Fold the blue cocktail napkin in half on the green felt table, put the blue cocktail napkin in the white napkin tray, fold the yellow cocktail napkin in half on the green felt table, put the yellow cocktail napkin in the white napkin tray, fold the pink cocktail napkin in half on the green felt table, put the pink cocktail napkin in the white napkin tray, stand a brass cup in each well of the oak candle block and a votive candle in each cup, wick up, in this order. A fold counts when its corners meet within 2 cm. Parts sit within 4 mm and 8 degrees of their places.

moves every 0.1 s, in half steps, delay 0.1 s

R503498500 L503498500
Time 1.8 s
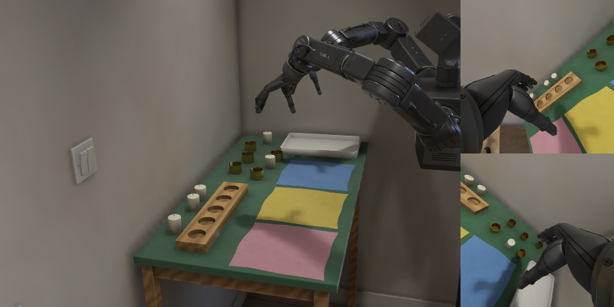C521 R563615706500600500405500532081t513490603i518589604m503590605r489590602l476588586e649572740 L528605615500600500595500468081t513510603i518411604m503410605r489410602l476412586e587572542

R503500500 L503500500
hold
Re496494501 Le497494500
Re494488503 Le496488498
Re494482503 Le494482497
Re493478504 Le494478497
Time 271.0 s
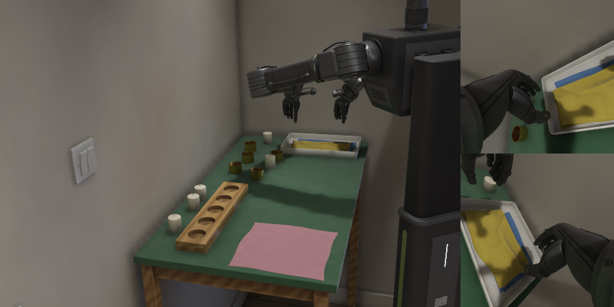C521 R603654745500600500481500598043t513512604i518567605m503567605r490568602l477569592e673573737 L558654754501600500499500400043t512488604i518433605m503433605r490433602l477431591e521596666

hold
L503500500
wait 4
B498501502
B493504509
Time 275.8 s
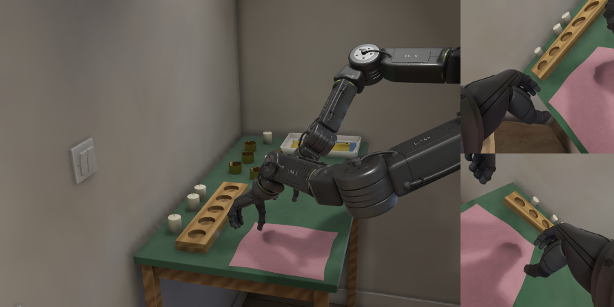C521 R528660580500600500408500539043t513512604i518567605m503567605r490568602l477569592e595576619 L503660542500600500587500450043t512488604i518433605m503433605r490433602l477431591e556600463

R447552546e491538476 L478550517501484501500
R449556542500494503500e491548473 L478556517500484503500
R455562536500494503500e493568471 L478564515500484503500
R459568529500494503500e498578469 L480568513500486503500
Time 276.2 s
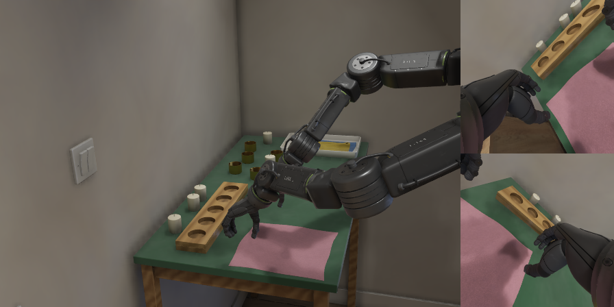C521 R519668588500600500407500536043t513512604i518567605m503567605r490568602l477569592e594582616 L499668545500600500591500459043t512488604i518433605m503433605r490433602l477431591e557604471

R468568524e500584465 L484568509500488503500
R477566519501496504500e500580462 L487566507500490503500
R485558514e504566463 L491556505
R491546508 L494544503
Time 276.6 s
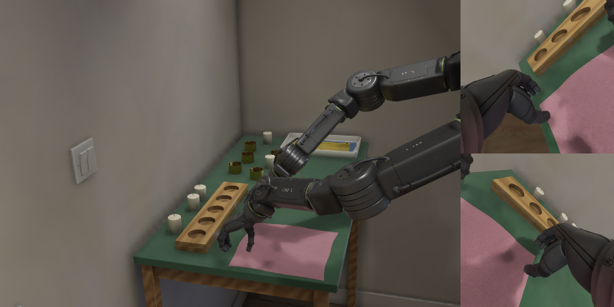C521 R512679593500600500406500533043t513512604i518567605m503567605r490568602l477569592e594594611 L496679547499600500594501466043t512488604i518433605m503433605r490433602l477431591e559610479

R497528503 L499524501
hold
L503502497500498500500
hold
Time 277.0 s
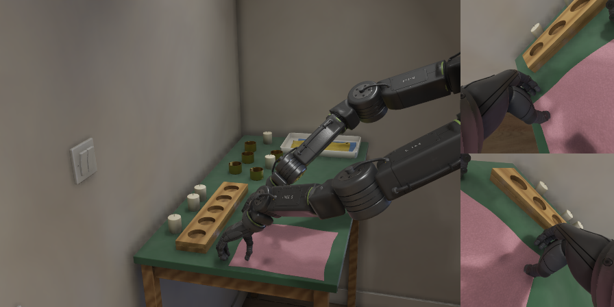C521 R511685594499600500405499532043t513512604i518567605m503567605r490568602l477569592e594600607 L494685547499600500594501467043t512488604i518433605m503433605r490433602l477431591e560612484

hold
L503498500
hold
R504502499 L503500500
R506506497 L504506499500500503500
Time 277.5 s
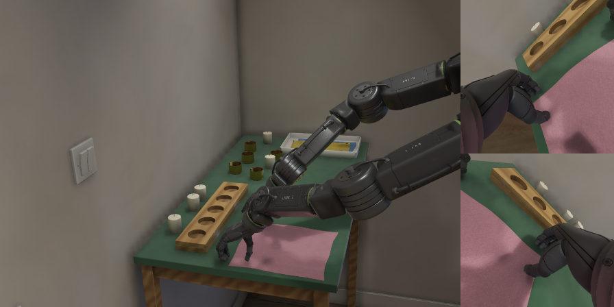C521 R511686594498600500405498532043t513512604i518567605m503567605r490568602l477569592e594600607 L495686547499600500595501468043t512488604i518433605m503433605r490433602l477431591e560612484

R506510497 L504508499
R504508499 L504508499
R504508499
R503506500
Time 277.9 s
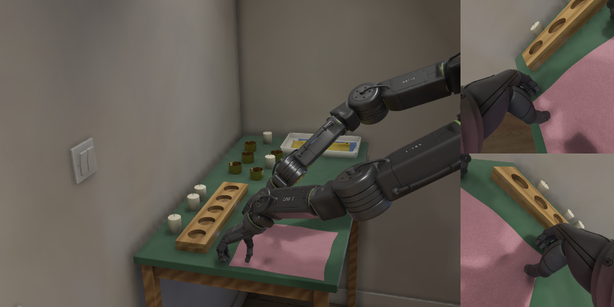C521 R511686594498600500405498532043t512512604i518567605m503567605r490568602l477569592e594601606 L495687547498600500595502468043t512488604i518433605m503433605r490433602l477431591e561613485

hold
R503504500 L500504500t500501501
Lt501502501
Rt500499501 L501504499
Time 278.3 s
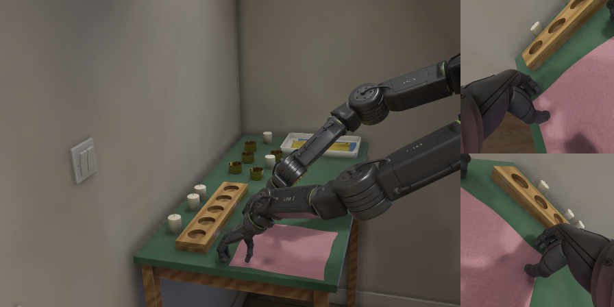C521 R511687593499600500405499532042t512512604i518567605m503567605r490568602l477569592e594602606 L495687547498600500595502468042t512488604i518433605m503433605r490433602l477431591e561613485

Rt500498501
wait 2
Rt500504500i500495500m500495500r500495500l500494500 L504504499t501496500i500505500m500504500r500505500l500506500
R507504499 L506504497500500500500t500495500
R509504498t500505500i500495500m500495500r500495500l500494500 L509504498i500505500m500504500r500505500l500506500
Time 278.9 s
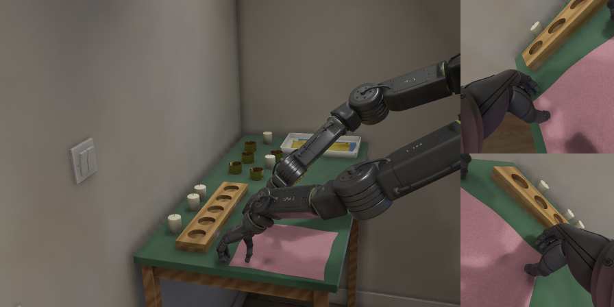C521 R511686593499600500405499532041t512513605i518566605m503566605r490567602l477568592e594601606 L495687547498600500595502468041t512488605i518434605m503434605r490433602l477432591e561613485

R509504498t500505500i500495500m500495500r500495500l500495500 L510504496t500495500i500504500m500504500r500505500l500506500
R510504499t500504500i500495500m500495500r500495500l500494500 L510504496i500504500m500504500r500505500l500506500
R511504498501500499500t500505500i500495500m500495500r500495500l500495500 L510504496t501496500i500504500m500504500r500505500l500505500
R511504498t501505500i500495500m500495500r500495500l500495500 L510504496500500500500t501496500i500504500m500504500r500505500l500505500
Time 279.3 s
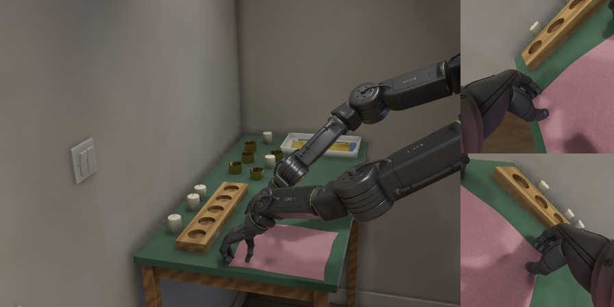C521 R512686593499600500405499532029t512517605i518559605m503559605r490560602l476560592e594601607 L496687547498600500595502468031t512483604i518440605m503439605r490440602l477441591e561613484

R511504498t500505500i500495500m500495500r500495500l500495500 L510504496t501496500i500504500m500504500r500505500l500505500
R511504498t500505500i500495500m500495500r500495500l500495500 L512502495t501496500i500504500m500504500r500505500l500505500
R511504498t500505500i500494500m500494500r500495500l501495500 L512504495501500499500t500496500i500504500m500504500r500505500l500505500
R513504496t500505500i500497500m500494500r500495500l501495500 L512504495t500496500i500504500m500504500r500505500l500505500
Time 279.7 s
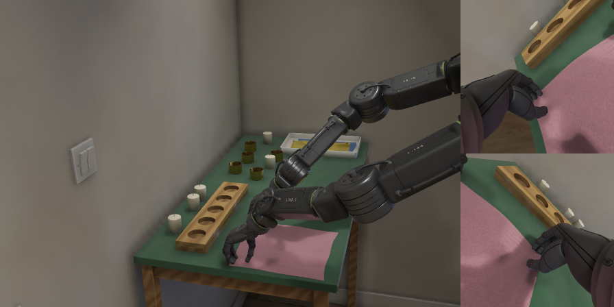C521 R514686593499600500405499532020t513523605i518556606m503554606r490553602l476553592e595601608 L497687546499600500595501468021t512478604i518445605m503444605r490447602l476447592e561613482

R514504495t500506500m500494500r500495500l500495500 L512504495t500497500i500505500m500504500r500505500l500505500
Rt500505500i500498499m500498499r500495500l500495500 L510504496499500499500t500496500m500504500r500505500l501505500
R511506498t500505500r500495500l500495500 L510504496t500496500i500502499m500504500r500505500l501505500
Rt500506500r500495500l500495500 Lt500496500m500504500r500505500l500505500
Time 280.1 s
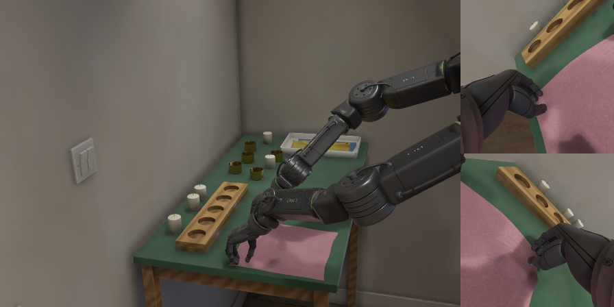C521 R515686592499600501405498532011t513529605i518553606m503552607r490547602l477547592e595600610 L498686546499600501595501468014t512474604i518445606m503449605r490453602l476453592e561613480

R507504499t500505500r500495500l500495500 Lt500496500m500504500r500505500l500505500
Rt500506500r500494500l500496500 Lt500496500i500503499m500504500r500505500l500504500
Rt500506500 Lt500496500i500502499m500504500r500505500
Rt500507499 Lt500496500m500504500
